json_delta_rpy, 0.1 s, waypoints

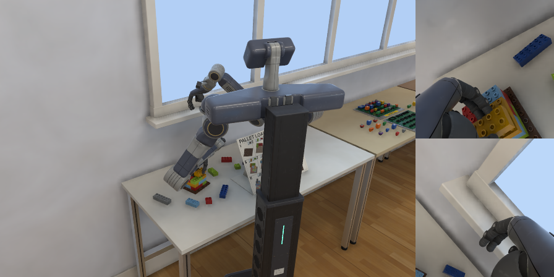R 479 187 1196, 0 0 -100, 82 58 0, 52, tips 16 13 124, 23 80 125, 7 80 126, -10 41 66, -22 39 60. L 401 200 877, 0 0 -100, -80 -59 0, 25, tips 15 -26 124, 23 -66 125, 6 -66 125, -10 -43 56, -22 -42 51. Base. Camera -1215 610 1917, 86 -24 -46, -28 -96 -1

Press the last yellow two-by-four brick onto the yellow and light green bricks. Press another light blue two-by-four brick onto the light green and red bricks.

{"right": {"position": {"x": 0.1, "y": -0.9, "z": -0.1}, "thumb": {"thumb_x": 0.1, "thumb_y": 0.4, "thumb_z": 0.0}, "index": {"index_x": 0.0, "index_y": 0.4, "index_z": -0.1}, "ring": {"ring_x": 0.0, "ring_y": 0.1, "ring_z": -0.5}, "little": {"little_x": 0.2, "little_y": 0.0, "little_z": 0.1}}, "left": {"position": {"x": -0.3, "y": -0.7, "z": 0.0}, "rotation": {"roll": 0.0, "pitch": 0.1, "yaw": -0.5}, "grip": 0.12, "thumb": {"thumb_x": 3.3, "thumb_y": -31.9, "thumb_z": -12.5}, "index": {"index_x": -2.0, "index_y": 18.2, "index_z": -6.1}, "middle": {"middle_x": -0.8, "middle_y": 16.8, "middle_z": -7.4}, "ring": {"ring_x": -0.2, "ring_y": 0.2, "ring_z": -0.1}, "little": {"little_x": 0.4, "little_y": 0.0, "little_z": -0.1}}, "base": {"forward": 0.6, "left": 0.4, "turn_left": -0.1}}
